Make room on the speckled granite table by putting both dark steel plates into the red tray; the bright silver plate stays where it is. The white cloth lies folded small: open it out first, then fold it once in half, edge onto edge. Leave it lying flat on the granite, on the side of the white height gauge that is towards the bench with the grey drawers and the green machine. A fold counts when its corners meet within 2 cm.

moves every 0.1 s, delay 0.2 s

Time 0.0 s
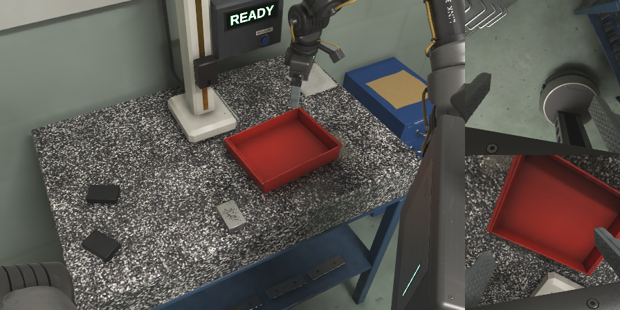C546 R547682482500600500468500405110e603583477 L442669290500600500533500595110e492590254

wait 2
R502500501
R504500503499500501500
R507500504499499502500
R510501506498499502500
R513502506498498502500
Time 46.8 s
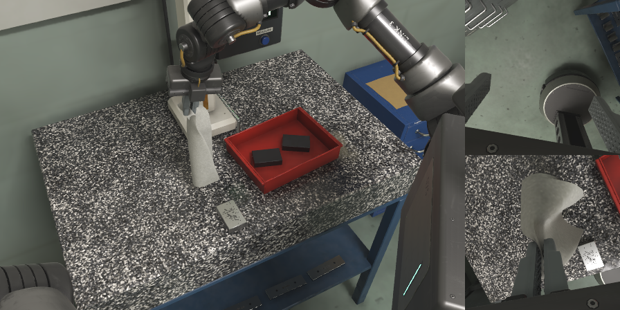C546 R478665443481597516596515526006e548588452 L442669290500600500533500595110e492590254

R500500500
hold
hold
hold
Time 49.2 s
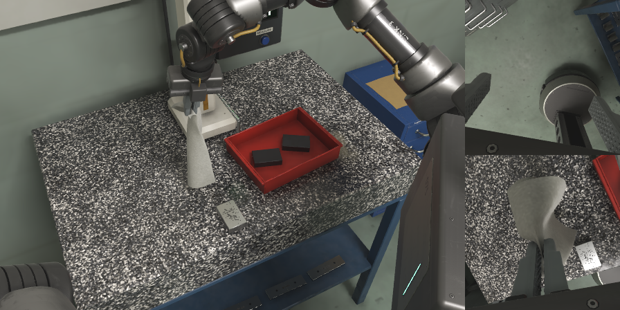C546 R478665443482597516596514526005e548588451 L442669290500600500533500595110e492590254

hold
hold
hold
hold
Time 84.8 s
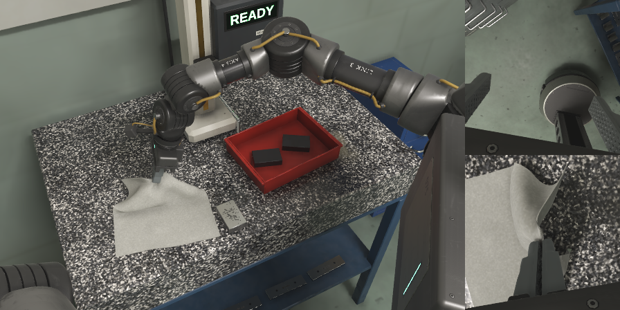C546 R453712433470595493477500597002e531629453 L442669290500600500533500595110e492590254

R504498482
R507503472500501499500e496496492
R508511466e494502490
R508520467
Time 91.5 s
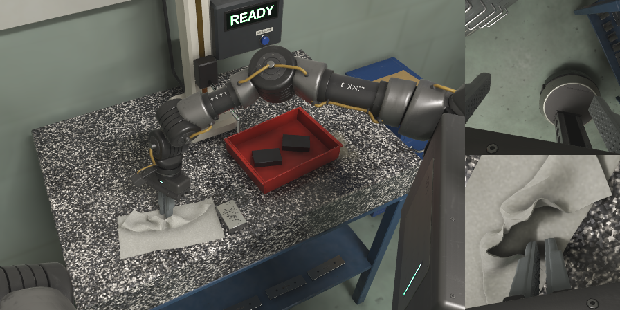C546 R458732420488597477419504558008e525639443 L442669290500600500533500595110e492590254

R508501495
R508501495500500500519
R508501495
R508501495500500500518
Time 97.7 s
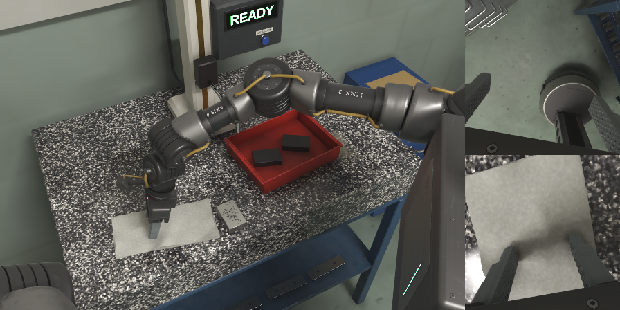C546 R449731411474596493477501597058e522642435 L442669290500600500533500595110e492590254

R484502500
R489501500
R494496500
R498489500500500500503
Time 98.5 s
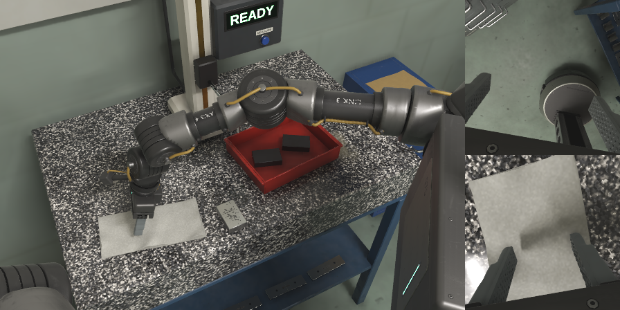C546 R442725411473596494477500597068e519642425 L441669290500600500533500595110e492590254

R527462502499504502500
R528462501499504502511e518468532
R529462501499503501500
R529462501499503501511
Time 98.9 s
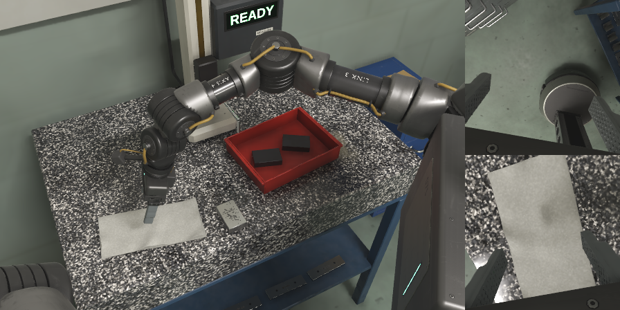C546 R451710412469595495481499598090e524629440 L442669290500600500533500595110e492590254

R528463501500503501500
R528464501500503501505
R523471501499503501500
R516480501
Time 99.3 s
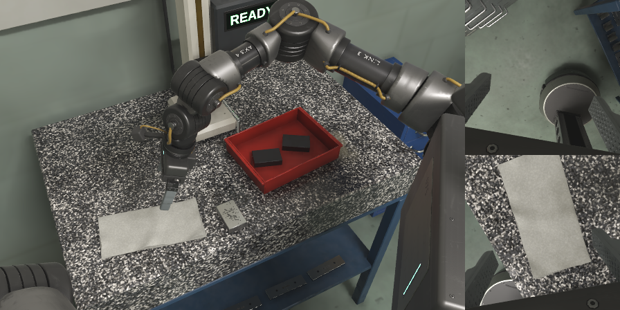C546 R462695412467594496485499599105e532617451 L442669290500600500533500595110e492590254

R508490501500501499500
hold
hold
hold
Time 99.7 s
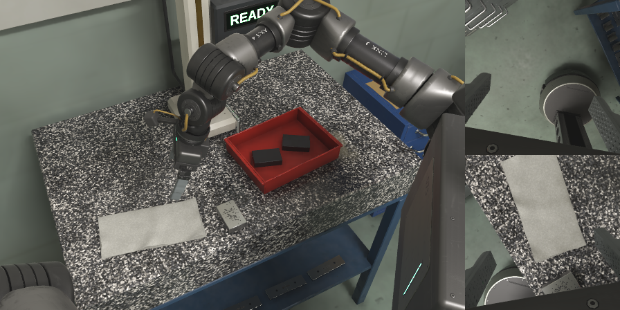C546 R469686412466594496488500599110e537611455 L442669290500600500533500595110e492590254

hold
hold
hold
hold
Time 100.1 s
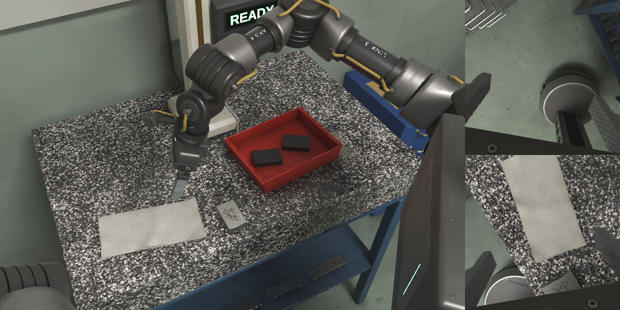C546 R469686412466594496488500599110e537611455 L442669290500600500533500595110e492590254

hold
hold
hold
hold
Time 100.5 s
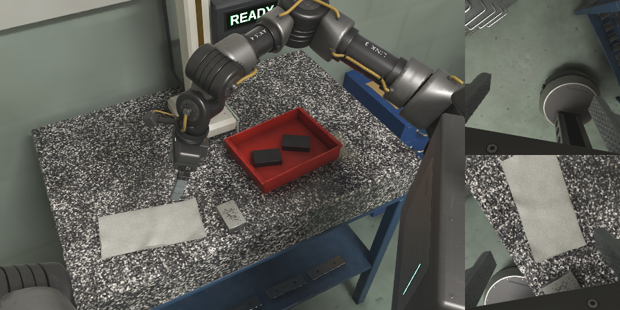C546 R469686412466594496488500599110e537611455 L442669290500600500533500595110e492590254

hold
hold
hold
hold
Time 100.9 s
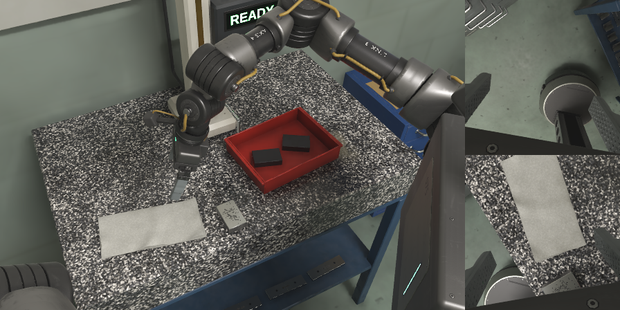C546 R469686412466594496488500599110e537611455 L442669290500600500533500595110e492590254

done
